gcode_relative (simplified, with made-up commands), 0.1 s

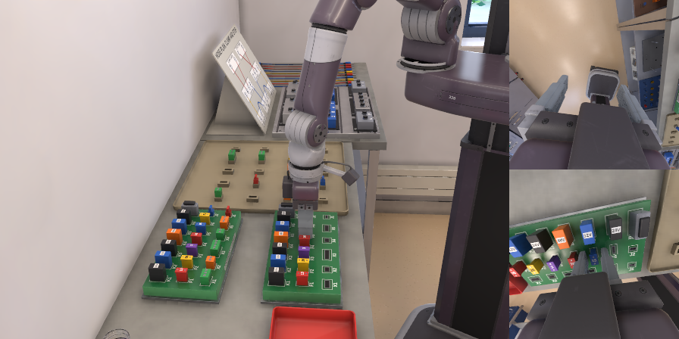R 457 -270 50, 0 0 -100, -87 -49 0, 27. L 524 195 193, 0 0 -100, 0 -100 0, 94. Base. Camera 1205 176 644, -70 -54 -46, -59 81 -4

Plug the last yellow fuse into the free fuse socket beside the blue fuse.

T1 G91 G1 X-4.3 Y-3.8 Z10.1
